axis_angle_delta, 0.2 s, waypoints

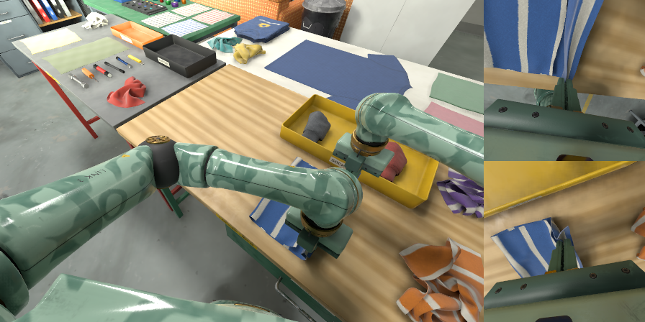R 477 -218 939, -5 -10 -99, -57 -82 11, 2. L 290 -114 920, -6 -11 -99, -51 -85 12, 2. Base. Head 10 52. Camera 127 12 1406, 61 11 -79, 17 -99 0

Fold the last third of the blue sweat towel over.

right position: 1.3 1.9 0.4; rotation: -0.86 0.50 0.00 3.9; gripper: 0.5
left position: 1.2 1.8 0.4; rotation: -0.86 0.51 0.00 4.6; gripper: 0.0
base: 0.0 0.0 0.0
